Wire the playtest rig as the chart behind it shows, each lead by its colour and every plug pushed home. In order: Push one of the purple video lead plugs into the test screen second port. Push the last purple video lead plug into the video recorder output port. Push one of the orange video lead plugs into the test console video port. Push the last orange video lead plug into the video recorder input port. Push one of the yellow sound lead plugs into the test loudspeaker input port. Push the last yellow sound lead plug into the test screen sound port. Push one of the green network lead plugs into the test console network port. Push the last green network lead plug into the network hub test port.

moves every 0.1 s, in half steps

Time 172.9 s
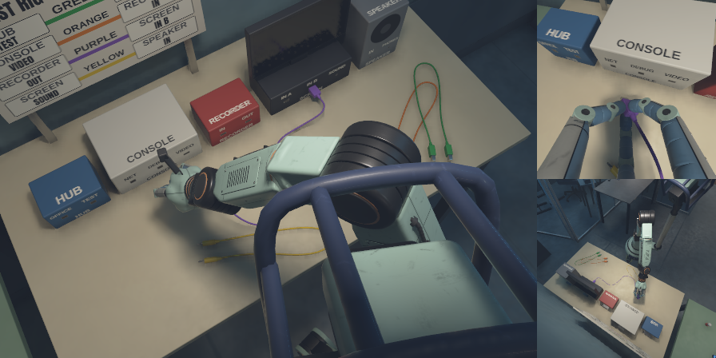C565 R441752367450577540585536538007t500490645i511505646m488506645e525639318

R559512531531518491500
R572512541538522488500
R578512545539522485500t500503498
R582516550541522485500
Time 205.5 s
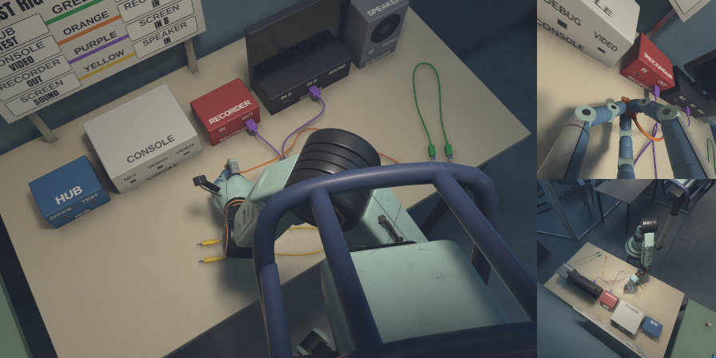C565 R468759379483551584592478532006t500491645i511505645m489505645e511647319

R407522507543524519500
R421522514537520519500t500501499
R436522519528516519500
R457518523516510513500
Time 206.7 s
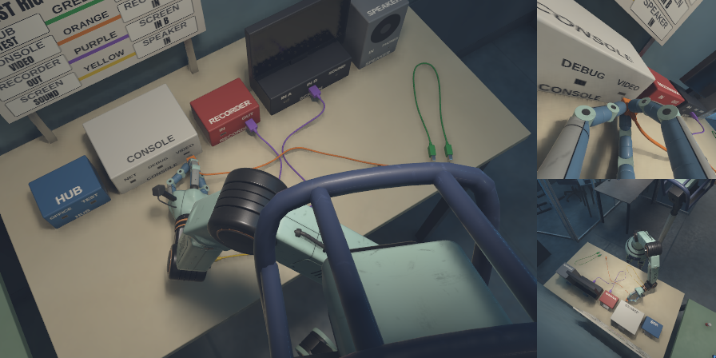C565 R447765385493522597599489510006t500491644i511505645m489504645e487673320

R495504509501496502500t500504499
R494502507m519496489
R495502509t500503499
R497504508
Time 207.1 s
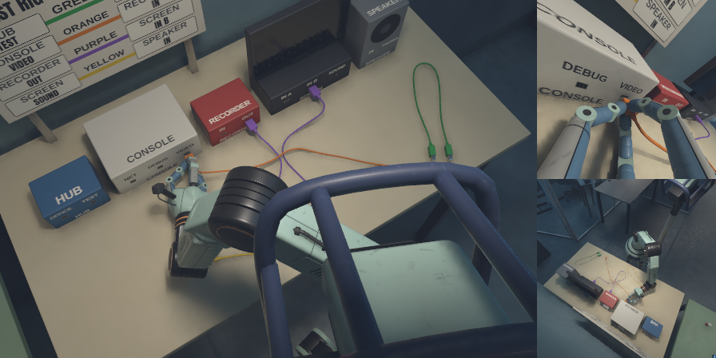C565 R445766387490521597599490512006t500491645i511505645m489504645e487674321

R497504508
R495504513
R494506516i480495488
hold
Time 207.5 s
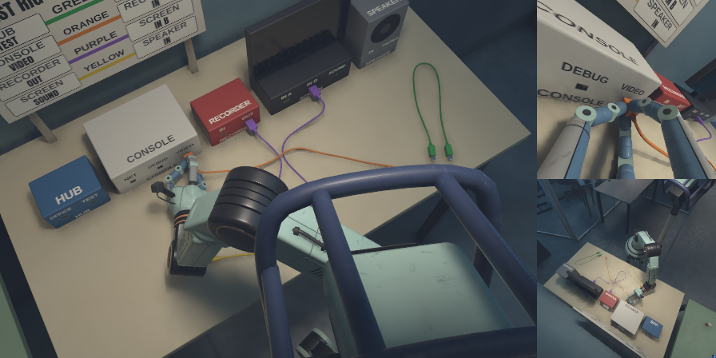C565 R445767388491521597599490512006t500492644i511505644m489504645e487675322

Rm520496489
R498504510
hold
R498504510497500499500t500501499i485495492m515495492
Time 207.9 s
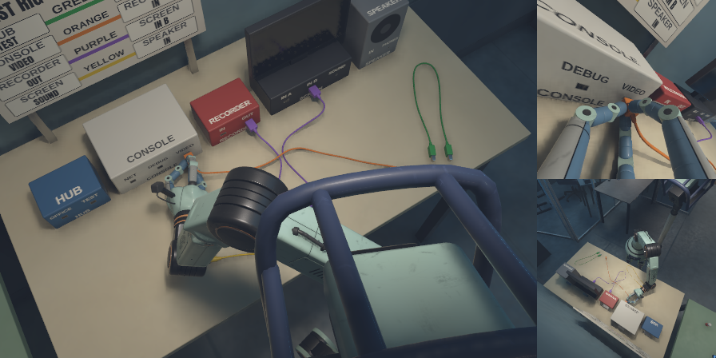C565 R445767388491521597599489512006t500492644i511506644m488505645e487675322

R499502509491500495500t500501500i495498498m506499498
R499500507486498493500t500499500i501500500m499501500
R502500504490494491500t500497500i503502500m498502500
R506500499499488492500t500496500i504502500m498502499
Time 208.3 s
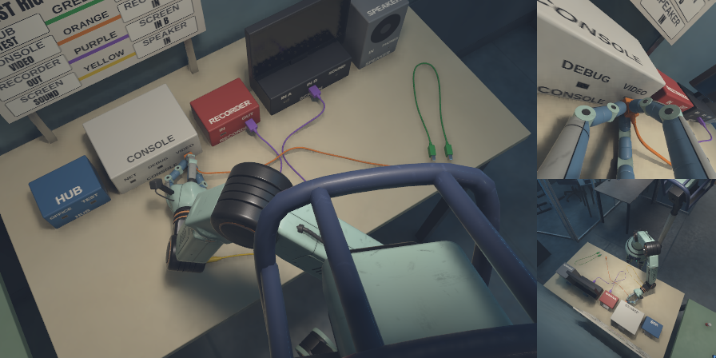C565 R445767388490527596598486515009t500490644i512506644m486505646e489672322

R515500494509476485500
R520502491514464477500t500498500i501501500m499502500
R520502491518454471500i498499500
R519502494520448470500i498499500m500500501
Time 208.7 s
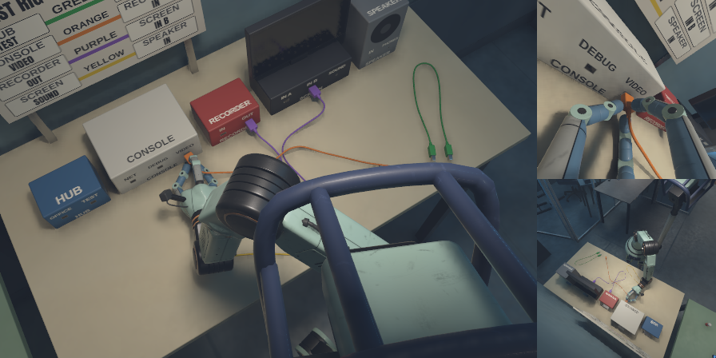C565 R448767387470522593588468536015t500486645i514508644m485507645e491670326

R515502496517454473500
R512502497513464479500m501499500
R504502498508478488500t500497501i501501501m500501500
R500500500t500495502i503502502m499502501
